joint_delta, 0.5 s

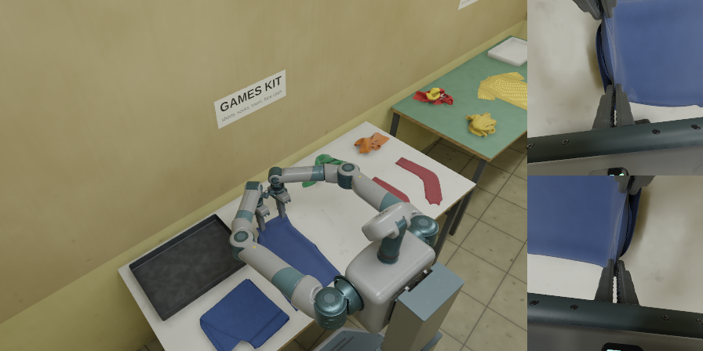R joints 84 12 -92 60 92 -90 -42, 709 -67 67, -14 0 -99, 99 0 -14, 6. L joints 84 12 -90 61 91 -90 -41, 710 63 68, -14 -1 -99, -99 0 14, 4. Torso joints 689. Base. Camera -324 732 1625, 59 -40 -70, -61 -79 -6

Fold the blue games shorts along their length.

R512536504600492503565499 L510531505586498496556496 B500500500
